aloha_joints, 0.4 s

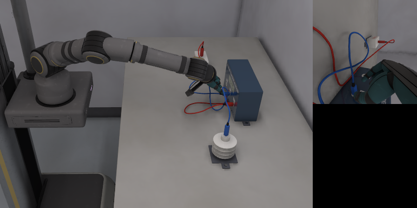R joints 39 59 43 60 18 49 -136, 676 -50 68, 67 1 -74, -2 100 0, 15, tips 12 20 104, 13 59 105, 5 36 61. Torso joints 492. Base. Camera 400 -1122 791, 3 80 -59, 100 -3 1
[0.688, 1.022, 0.753, 1.053, 0.315, 0.853, -2.375, 0.19, 0.012, 0.020, 0.104, 0.013, 0.059, 0.105, 0.005, 0.036, 0.061, 0.492, 0.000, 0.000, 0.000]

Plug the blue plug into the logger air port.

[0.836, 0.755, 0.829, 1.239, 0.375, 0.924, -2.302, 0.19, 0.012, 0.019, 0.104, 0.013, 0.059, 0.105, 0.005, 0.036, 0.062, 0.492, 0.000, 0.000, 0.000]
